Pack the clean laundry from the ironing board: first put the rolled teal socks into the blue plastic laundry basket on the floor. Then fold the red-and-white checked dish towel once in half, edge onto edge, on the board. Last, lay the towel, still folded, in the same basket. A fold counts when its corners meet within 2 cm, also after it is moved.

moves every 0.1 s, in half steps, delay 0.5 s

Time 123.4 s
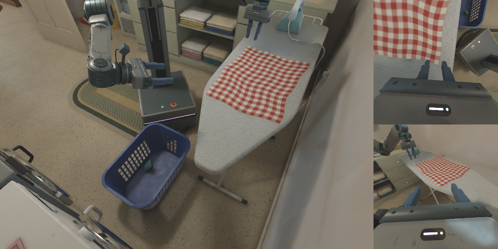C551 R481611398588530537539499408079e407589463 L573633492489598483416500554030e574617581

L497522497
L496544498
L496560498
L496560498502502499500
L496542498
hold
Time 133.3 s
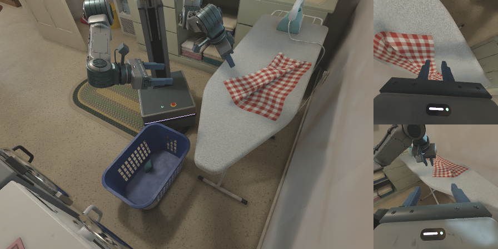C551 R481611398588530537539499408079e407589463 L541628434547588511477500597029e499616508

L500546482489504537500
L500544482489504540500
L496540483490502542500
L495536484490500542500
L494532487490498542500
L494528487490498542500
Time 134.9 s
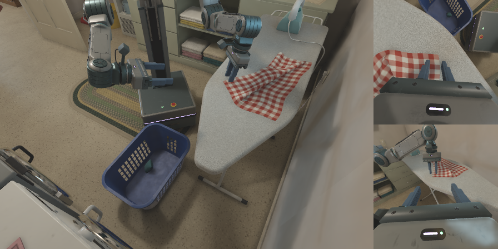C551 R481611398588530537539499408079e407589463 L540642428477597493475501597029e524616512

hold
hold
L499508498
L499512498
L499516498
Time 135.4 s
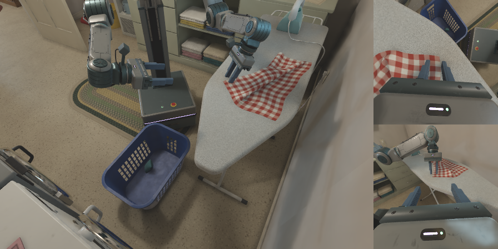C551 R481611398588530537539499408079e407589463 L539643427463592489473500596029e530616514

L497518497
L497518497
L499518496
L499504498
hold
L499504496
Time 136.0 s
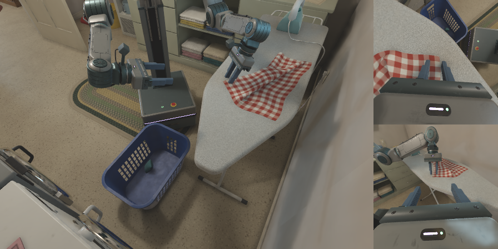C551 R481611398588530537539499408079e407589463 L539644427463592489473500596029e530616514

hold
hold
hold
hold
L500506497500498500490
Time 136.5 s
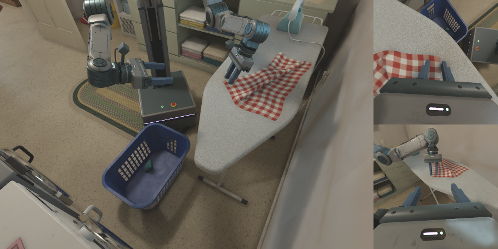C551 R481611398588530537539499408079e407589463 L539645427463592489473500596029e530616515

L500508497500498500490
L500508497500500500490
hold
L500506497503500500500
L499506498503500500490
L499508498503500500490
L499508498500500500495
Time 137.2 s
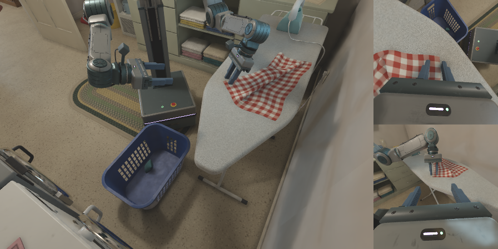C551 R481611398588530537539499408079e407589463 L539645427463592489472500596029e530616515

hold
hold
hold
hold
L497500505500502513500
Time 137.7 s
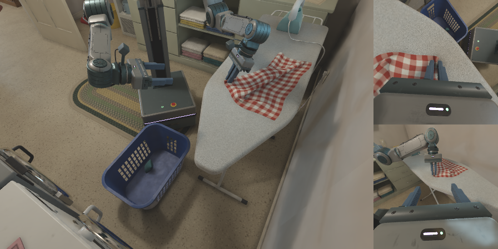C551 R481611398588530537539499408079e407589463 L539645427463592489472500596009e530616514

L494492512496504524500
L495486519494504533500
L496484521491506536500
L494486528492508538500
L491490533492510538500
L489496540493512536500
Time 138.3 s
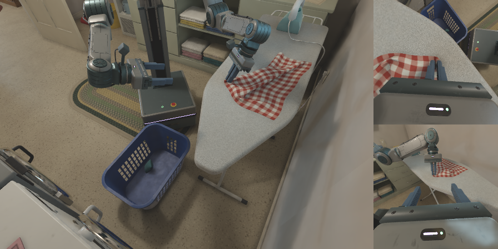C551 R481611398588530537539499408079e407589463 L539644428457590489473499596006e532616516

L489500540494512533500
L493500529495510522500
hold
L498502501500502503500
hold
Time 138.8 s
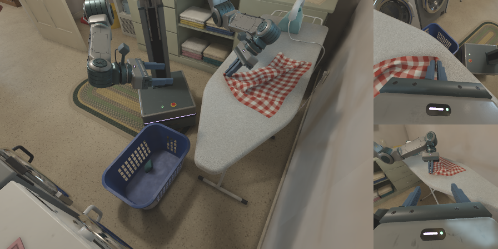C551 R481611398588530537539499408079e407589463 L538641435434574487479499598006e540619523

hold
hold
hold
hold
L499504498
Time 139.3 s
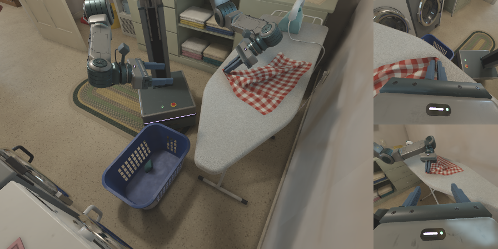C551 R481611398588530537539499408079e407589463 L537641439426566488484499599006e542620526

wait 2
L504482489499496498500
L509462477497492497500
L517442458496486493500
L522438441494480489500
L528442420491474486500
L534450405489468483500
L540468395489464480500
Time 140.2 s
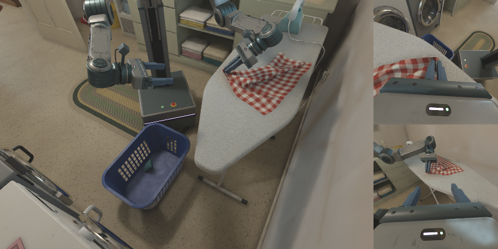C551 R481611398588530537539499408079e407589463 L537640439426566488483499599006e542620526

L544484392488462479500
L548506391488462479500
L549524393488462479500
L553540397488464479500
L554552402488464479500
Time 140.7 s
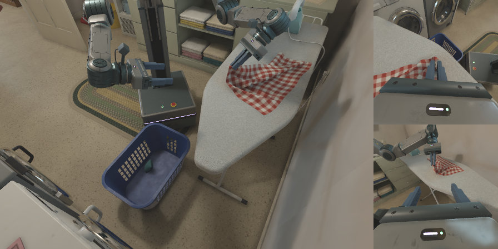C551 R481611398588530537539499408079e407589463 L543627426435571474468506595006e543613519

L556560408488466479500
L557566415489466480500
L549564427490470485500
L538554443491476486500
L523536465
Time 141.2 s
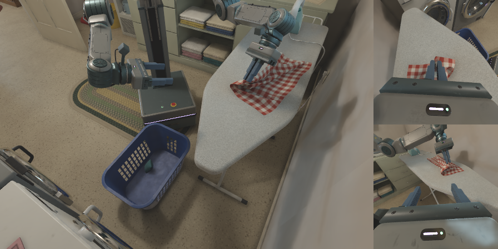C551 R481611398588530537539499408079e407589463 L553628403456576452446520581006e541604509

L510520481
hold
hold
hold
L497504497500500500516
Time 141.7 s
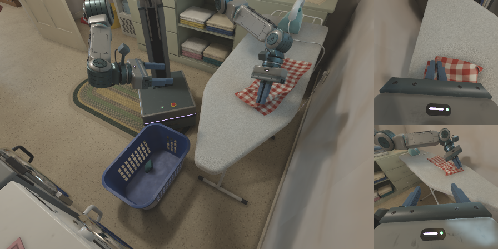C551 R481611398588530537539499408079e407589463 L564640386479576438432534565006e539593501

hold
hold
L500506497
hold
hold
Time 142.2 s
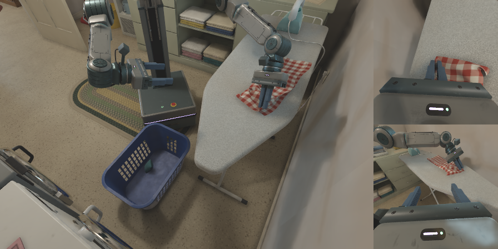C551 R481611398588530537539499408079e407589463 L566642384482575437431536563006e538590499

L502502493500498500500
L513500484492490499500
L524492475482480500500
L522472477480480498500
L511450486486486499500
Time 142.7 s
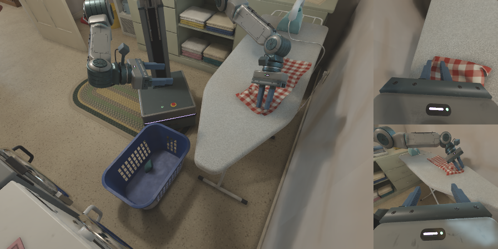C551 R481611398588530537539499408079e407589463 L566642384482575437431536563022e538590499

L493442501502494499500
L475454517517496499503
L460474530530498499500
L452492536538498500504
L450502540543500499500
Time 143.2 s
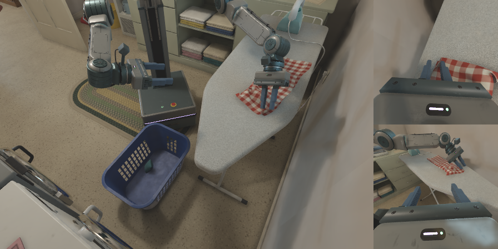C551 R481611398588530537539499408079e407589463 L569639381489569429426541552022e538593500

L450504540544500497500
L449506545544500497500
L449504545544498497503
L449504545544498497500
L450502543544498497500
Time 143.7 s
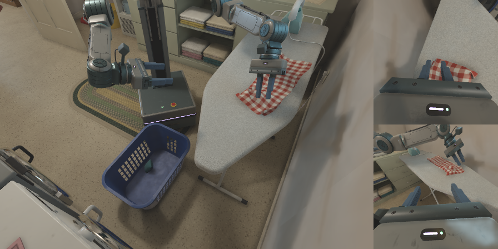C551 R481611398588530537539499408079e407589463 L563631386491580441424533557026e535597501

L449502545544500497500
L452500542541500500500
L464502529528500500500
hold
hold
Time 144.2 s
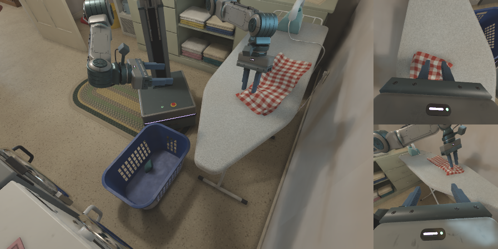C551 R481611398588530537539499408079e407589463 L552631397493595470424514564029e528594497

hold
L499502496502500499500
hold
L519502508502500499497
L557504531
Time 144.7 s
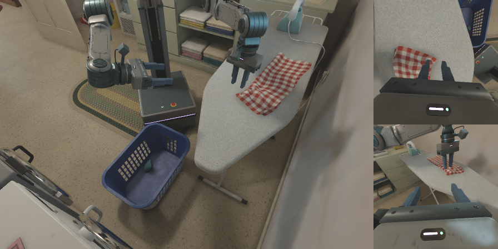C551 R481611398588530537539499408079e407589463 L544631404494599492424500565029e523589493

L595506554502500499500
L614506564503500497500
L617506567506500498493
L614504567
L613504565505500496496
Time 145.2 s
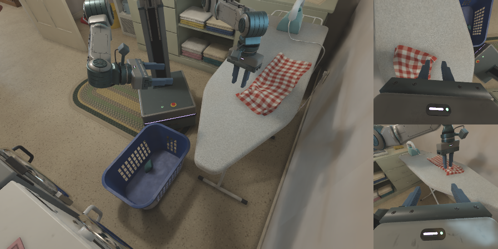C551 R480611398588530537539499408079e407589463 L546630405494600493424500565029e523589493

L614504567
L614506567505500496496
L615504569
L614504567503500497500
L614504567503500497500
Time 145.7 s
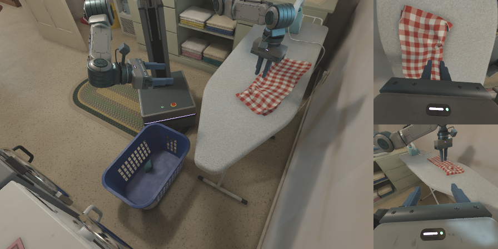C551 R481611398588530537539499408079e407589463 L571631419495600495424500565015e537595501

L614504567505500496496
L614504567505500496500
L613506565505500496495
L609514564
L590532556503500497500
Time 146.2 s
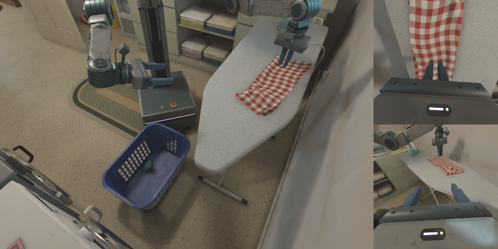C551 R481611398588530537539499408079e407589463 L596631435497600497424500565011e552597511

L561556540
L530560524
L510542510
L501518502
hold
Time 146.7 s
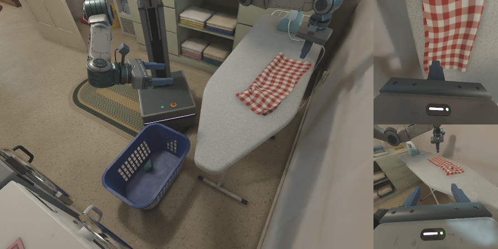C551 R481611398588530537539499408079e407589463 L621632450499600500424499566000e565592519

hold
hold
hold
hold
hold
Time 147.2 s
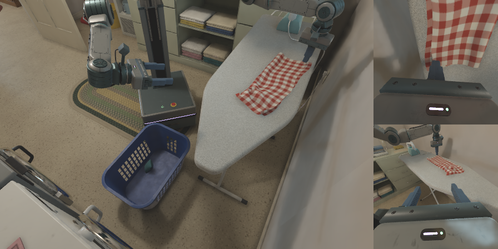C551 R481611398588530537539499408079e407589463 L627641454500600501425500566000e568591522

L496500498
hold
hold
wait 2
L499508498
L499512498
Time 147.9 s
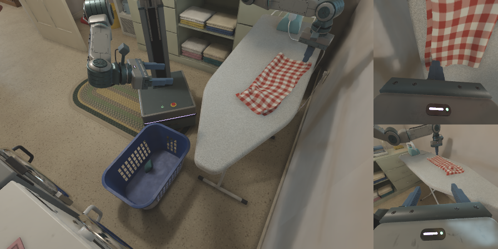C551 R481611398588530537539499408079e407589463 L627641454500600501424500566000e568592522

L497516500
L497516503
L497516503
L498514501
L497514500
L497516500
L497516500
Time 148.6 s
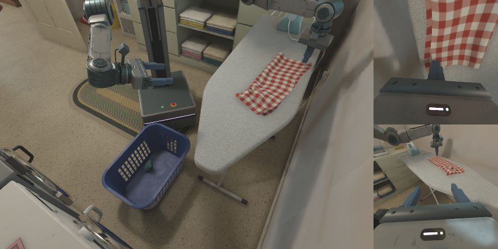C551 R481611398588530537539499408079e407589463 L627642454500600501424500566000e568592522

L500514500
L504512502
L499502498
hold
hold
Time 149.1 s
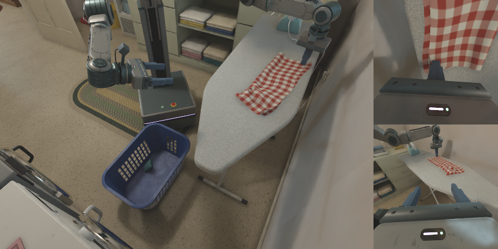C551 R481611398588530537539499408079e407589463 L627645455500600501424500566000e568593523

hold
R498504494
hold
L503502497
L514502499
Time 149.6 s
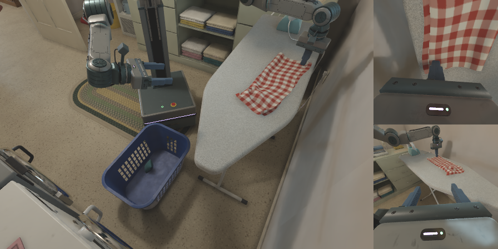C551 R480611398588530537539499408079e407589463 L627646455500600500425500566000e568593523

L517502499
L513502500
L504494499
L500474500
L499456498
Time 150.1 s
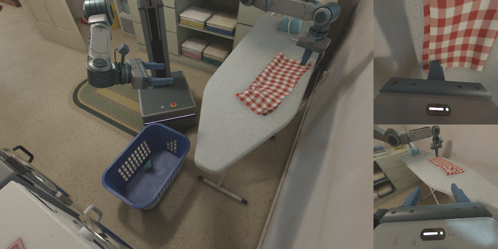C551 R481611398588530537539499408079e407589463 L627646455500600501425500566000e568593523

L496446498
L496456498
L496474498
hold
hold
